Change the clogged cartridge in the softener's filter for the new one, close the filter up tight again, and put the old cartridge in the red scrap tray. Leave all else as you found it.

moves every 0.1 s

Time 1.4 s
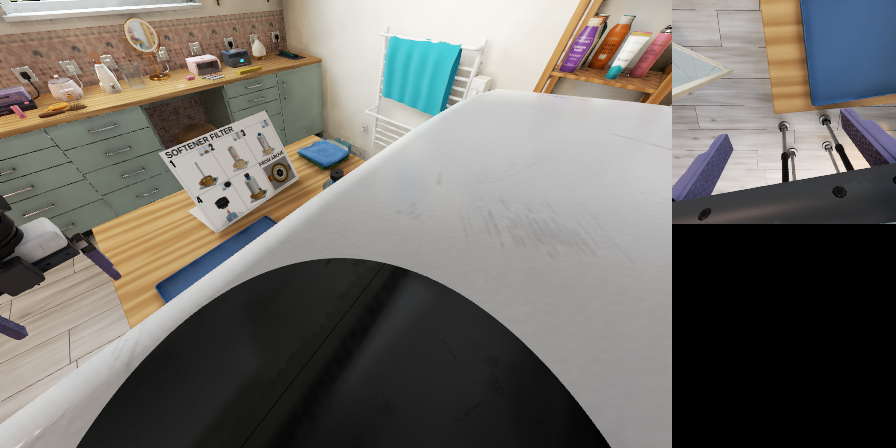C545 R397589302500600500561500579110e403558215 E448545

hold
B500499500
B499497500
B499493500
B498489500
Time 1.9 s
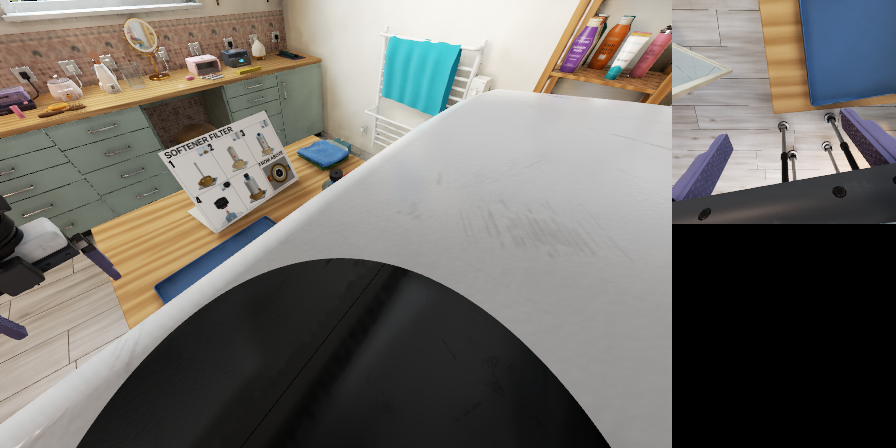C545 R398589302500600500561500579110e403558215 E448545

B497485500
B497482500
B496478500
B496475500
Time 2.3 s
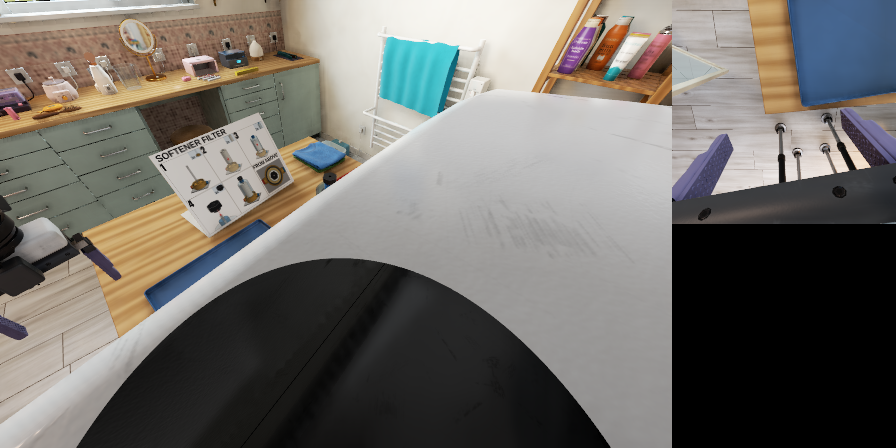C545 R398589302500600500561500579110e403558215 E448545

B495472500
B494469500
B494466500
B493464500
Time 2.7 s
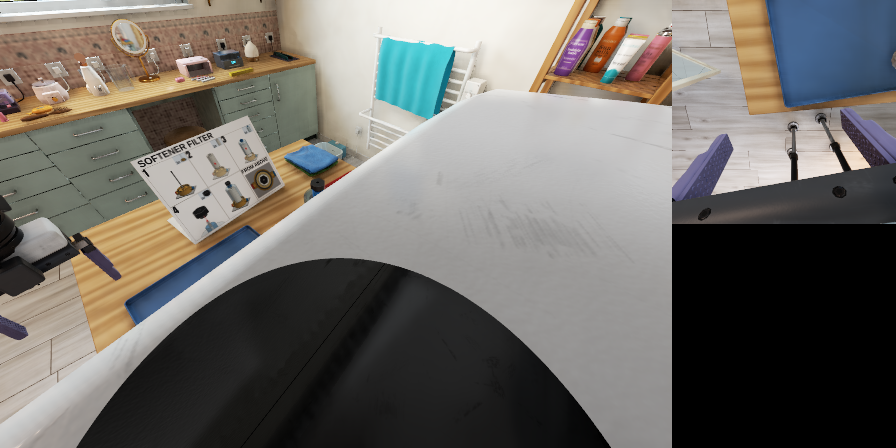C545 R398589302500600500561500579110e403558215 E448545

B493461500
B493459500
B493457500
B492456500
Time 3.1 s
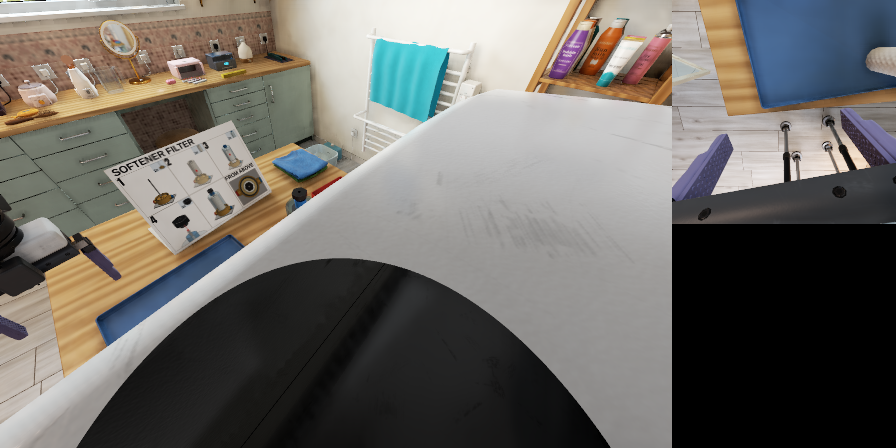C545 R397589302500600500561500579110e405558217 E448545

B491455500
B491453500
B492452500
B492452500
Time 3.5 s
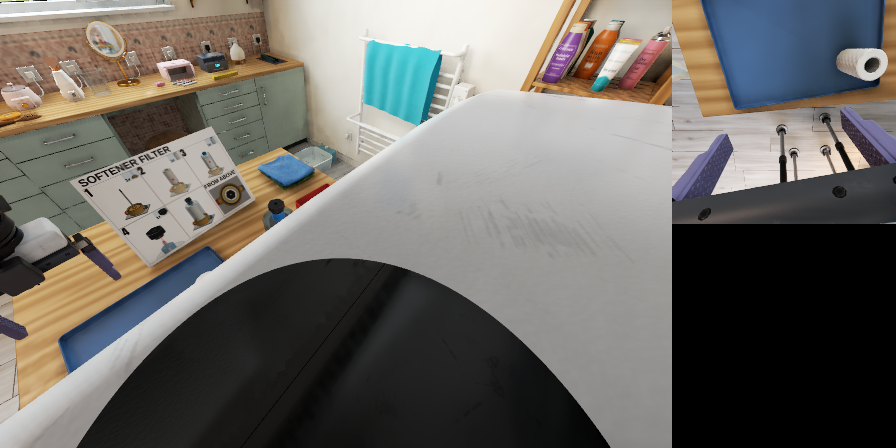C545 R397589302500600500561500579110e403558215 E448545

B492452500
B491452500
B491453500
B491454500
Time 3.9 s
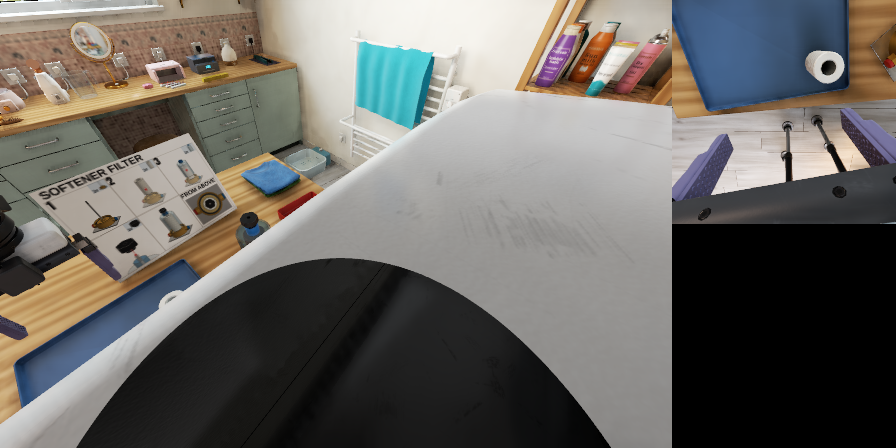C545 R397589302500600500561500579110e403558215 E448545

B492454500
B492455500
B493457500
B493459500
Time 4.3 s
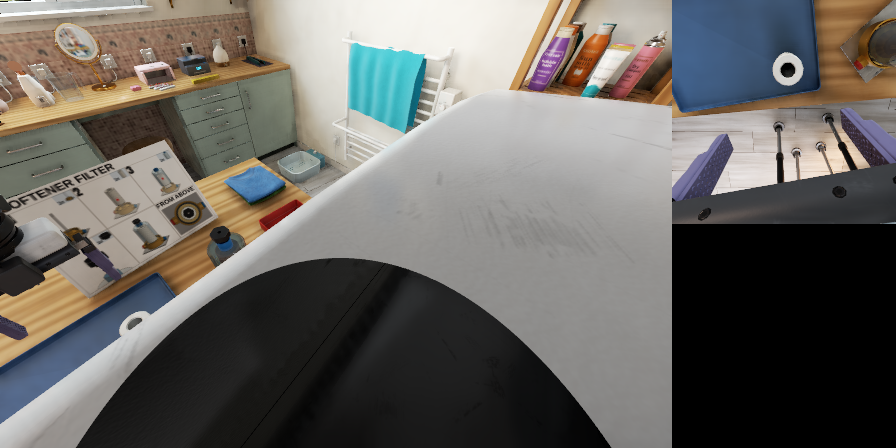C545 R397589302500600500561500579110e403558215 E448545

B493461500
B493463500
B494466500
B494469500
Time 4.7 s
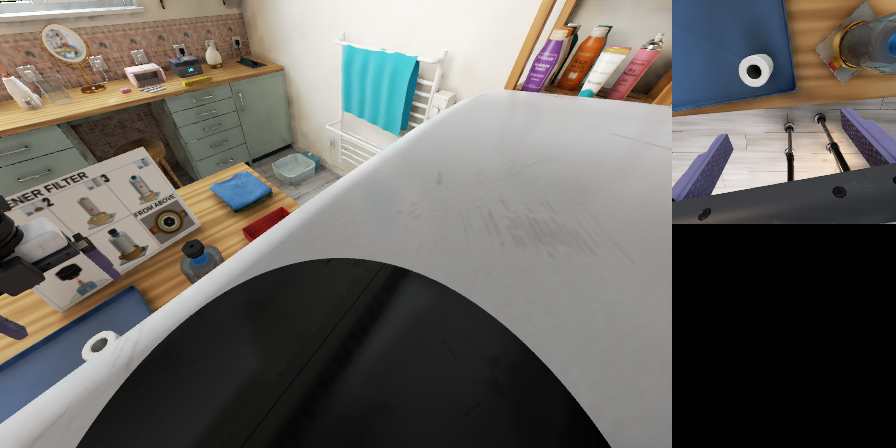C545 R397589302500600500561500579110e403558215 E448545

B495472500
B495474500
B496478500
B497481500
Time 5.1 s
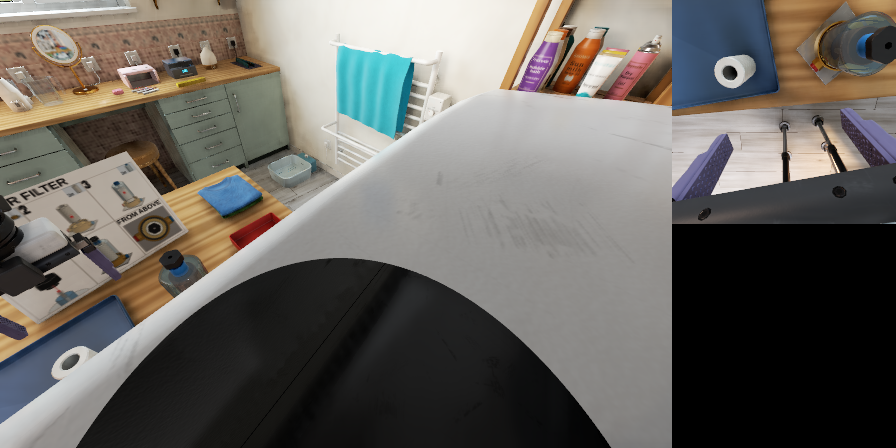C545 R397589302500600500561500579110e403558215 E448545

B498485500
B498488500
B498492500
hold
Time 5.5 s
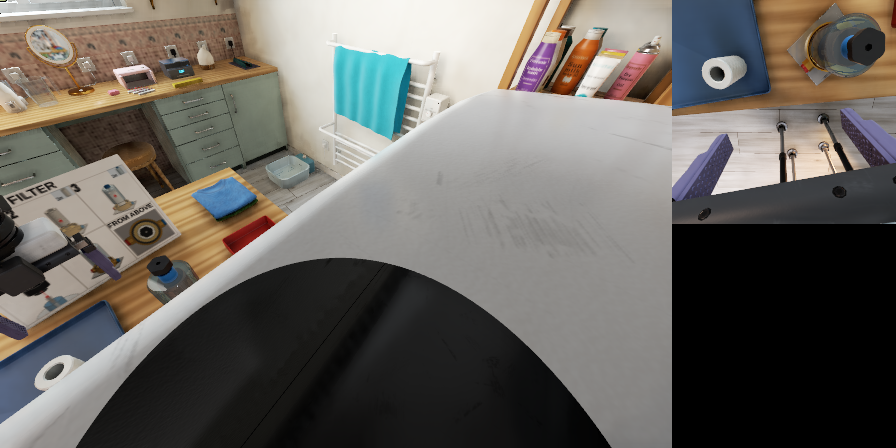C545 R397589302500600500561500579110e403558215 E448545

hold
hold
hold
hold
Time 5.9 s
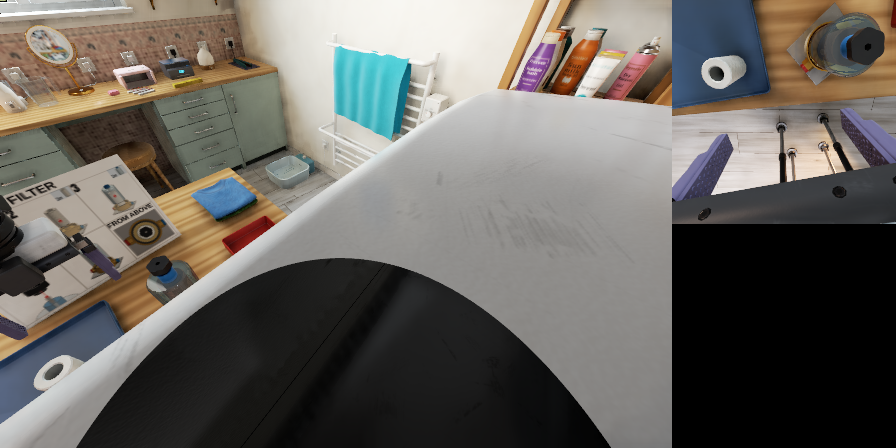C545 R398589302500600500561500579110e403558215 E448545

E503500
E520498
E550494
E585490
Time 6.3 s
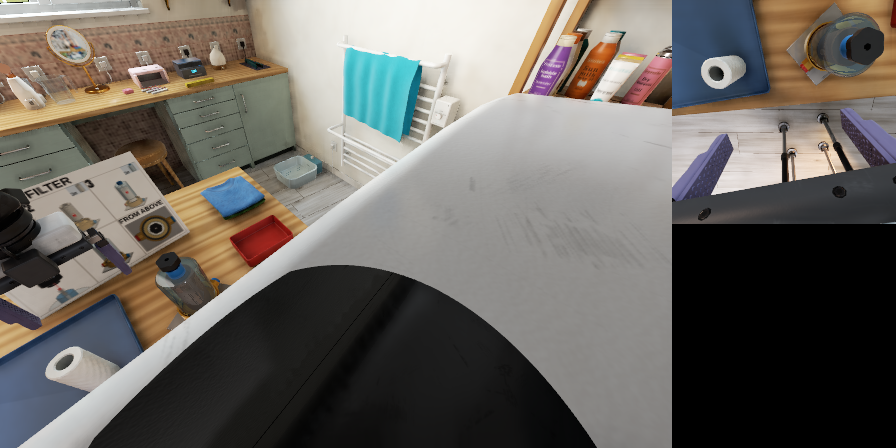C545 R402589308500600500566500575110e402558221 E452545

E614487
E630485
E627485
E608487
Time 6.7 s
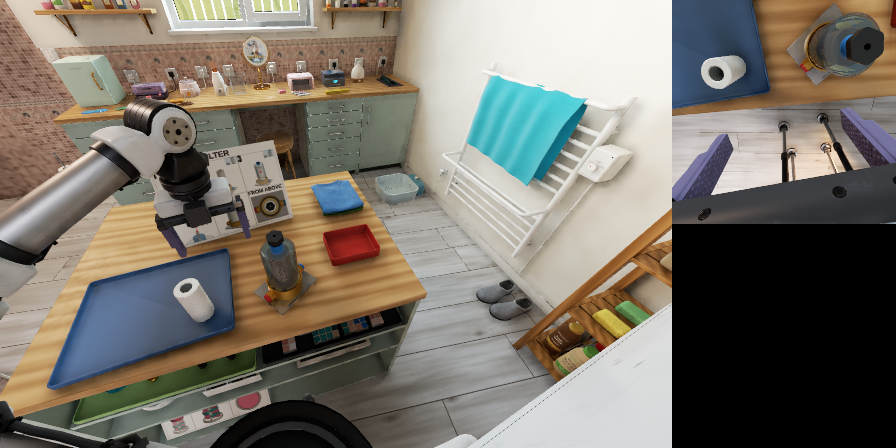C542 R447590344500600500594500535110e407559268 E480542

E573491
hold
hold
hold
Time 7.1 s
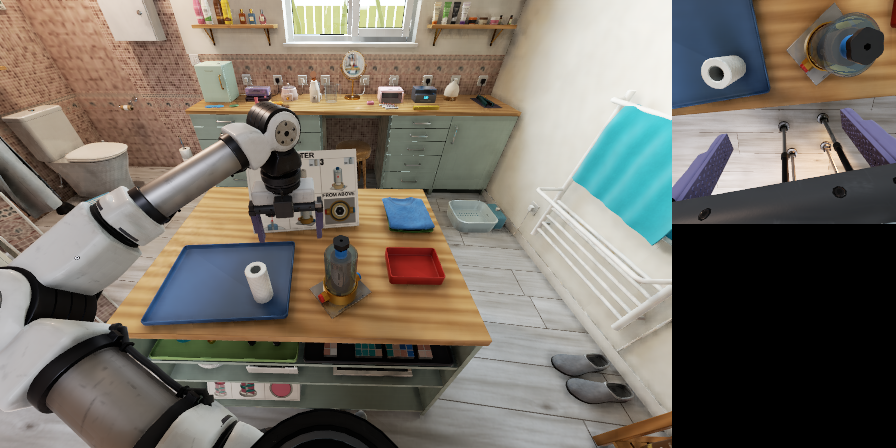C540 R475591353500600500599500511110e418559289 E494540

hold
hold
hold
R503501502500500500497e502495501
R507502504500500500490e504489502
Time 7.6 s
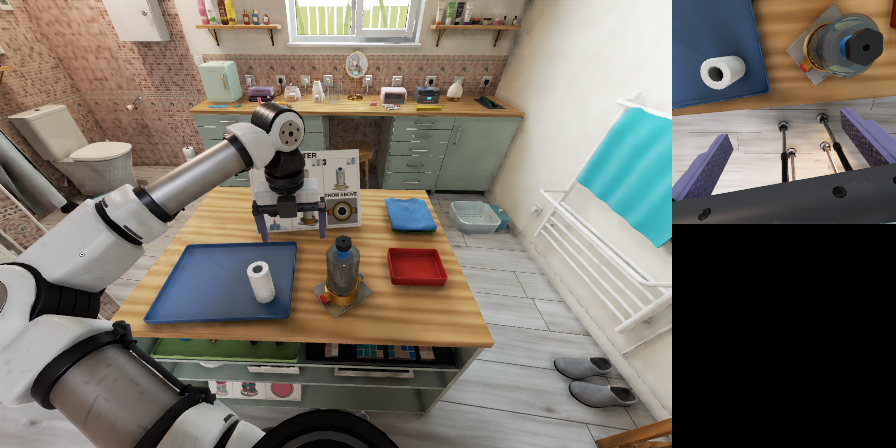C540 R478591354500600500599500510110e418558290 E494540

R514503507e508482506
R520503511500500500479e512479510
R526504514
R529505516500500500490
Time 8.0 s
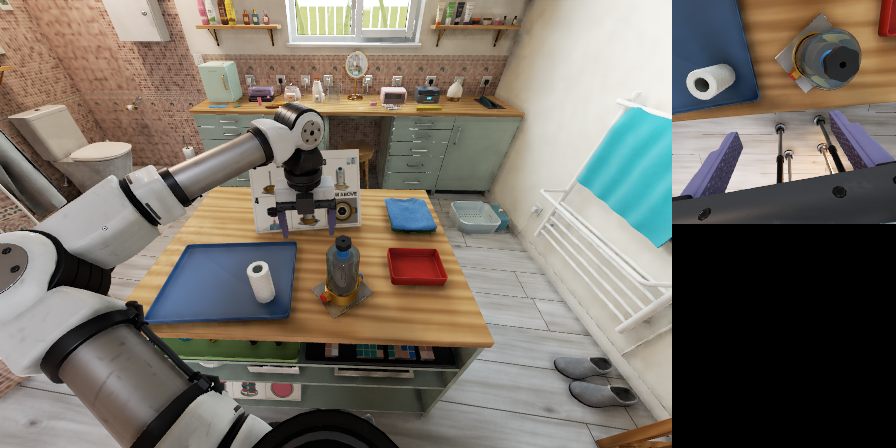C540 R486592359500600500599500510083e423551294 E494540

R531506517
R532507517500500500489
R530511516
R528514515501500500494
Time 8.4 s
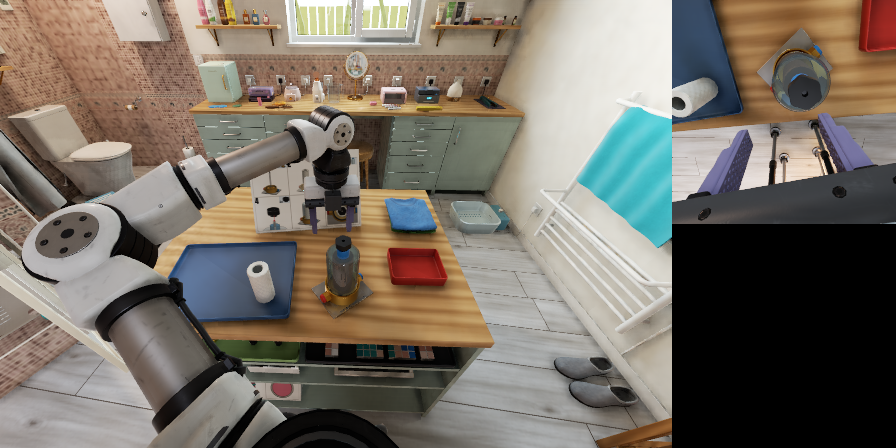C540 R497595365500600499599501510068e431551306 E494540

R521519512
R514521508
R508518504
R505511503
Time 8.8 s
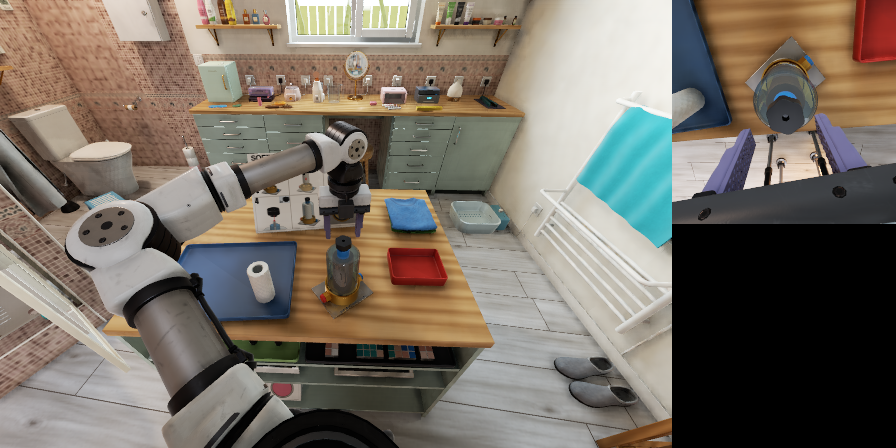C540 R504603368500600500599500511062e434554311 E494540

R502505501
R500501500500500500503
R500500500
hold
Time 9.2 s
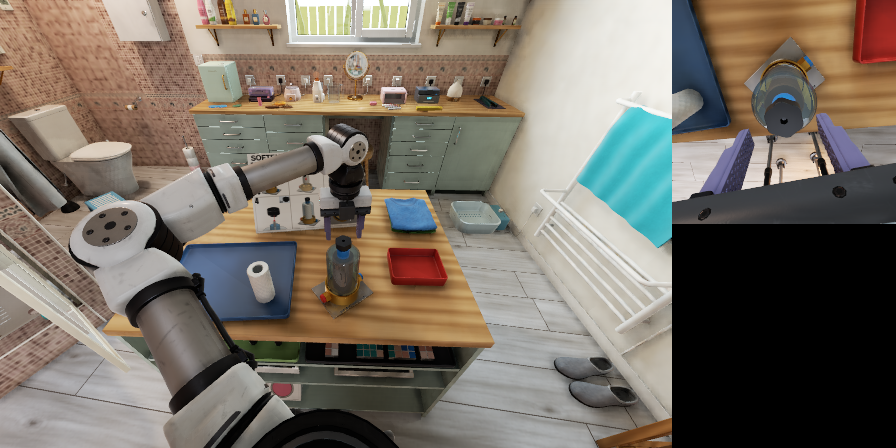C540 R504604369499600500599501511065e435555312 E494540

R500500500500500500495
hold
hold
R500500500500500500505
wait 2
R500502500
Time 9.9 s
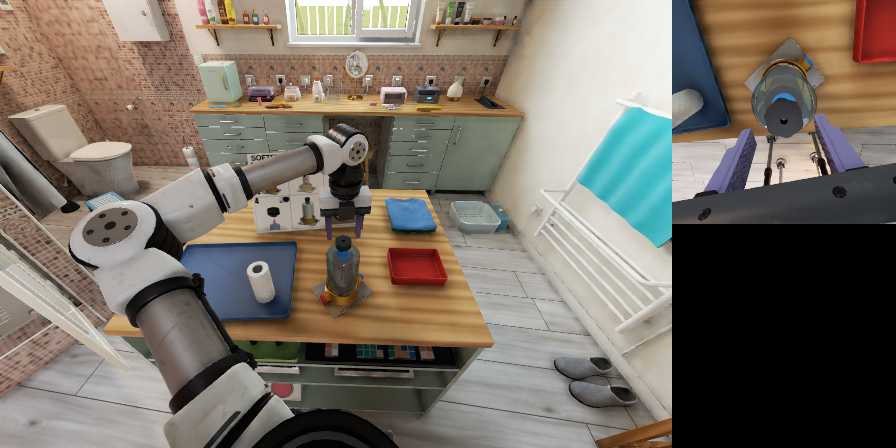C540 R504604369499600500599501511060e435555312 E494540

R500505501
R500510501500500500503
R500514501500500500497
R500516501
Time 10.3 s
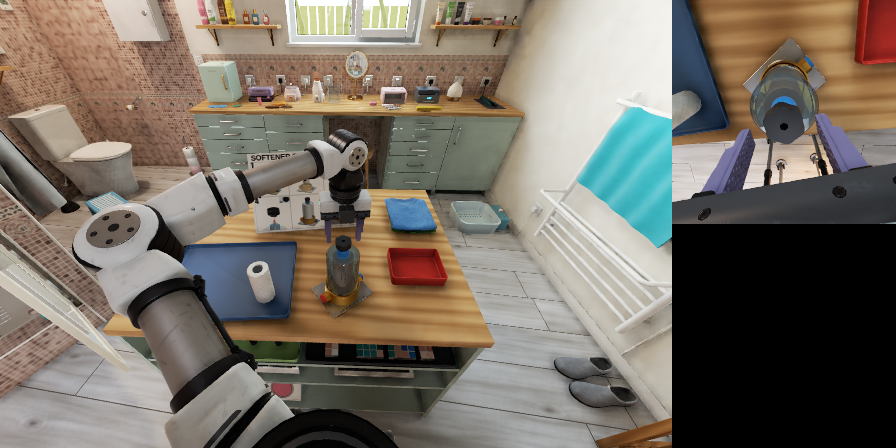C540 R504608369499600500599501511063e434556312 E494540

R501515501
R501511501
R500508500
hold
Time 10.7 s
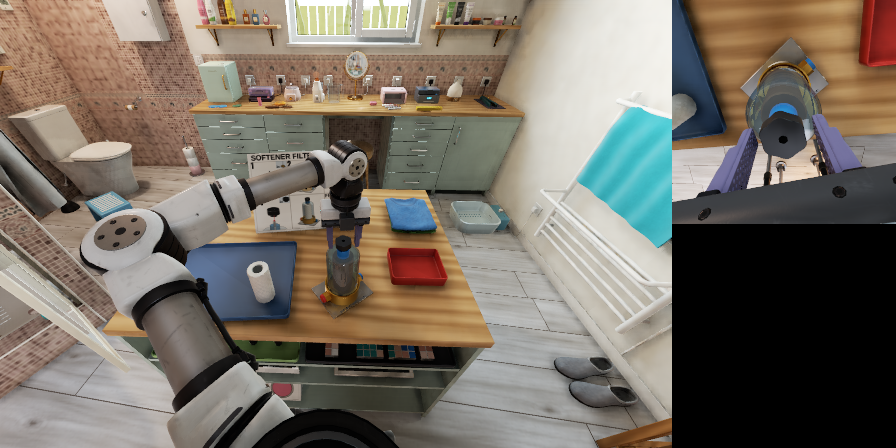C540 R505613369499600500599501511057e434559313 E494540

R500501500
hold
R500500500500500499460
R500500500500500500460
R500500500500500500460
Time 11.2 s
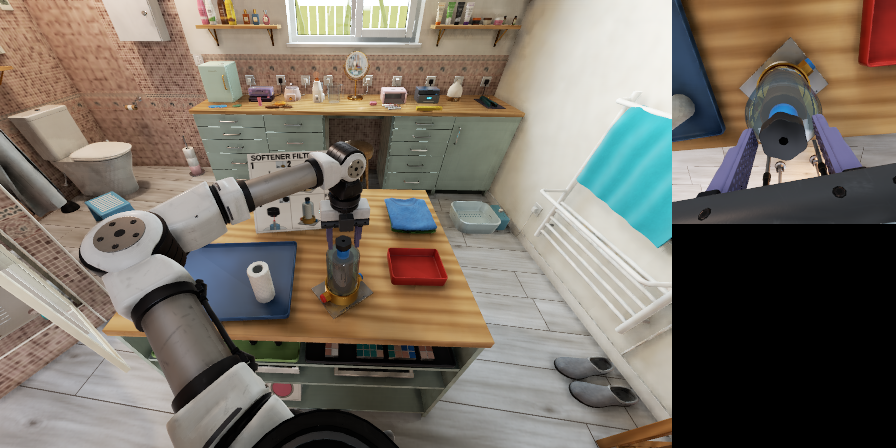C540 R505613369500600500599500511057e434559313 E494540

hold
R500500500500500500460
R500500500500500500490
R500500500500500500490
R500500500500500500490
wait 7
R501500500500498500500
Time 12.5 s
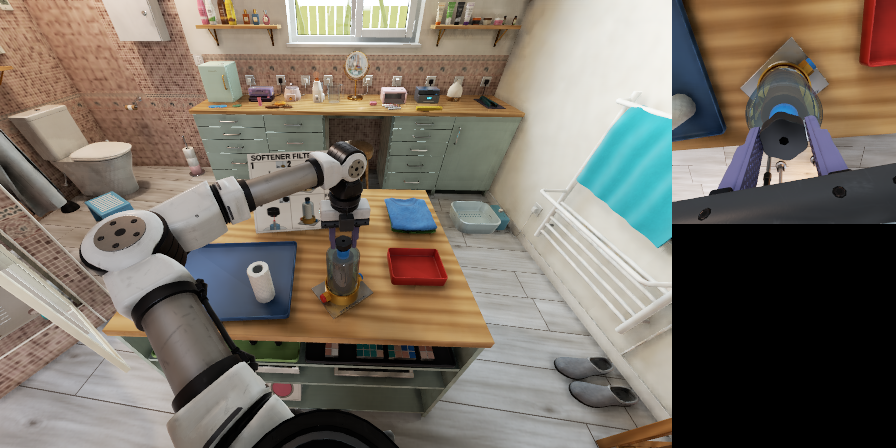C540 R504613369500600500599500511043e434559313 E494540

R501500500500496500500
R500500500500492500500
R500500500500489500500
R500500500500487500500
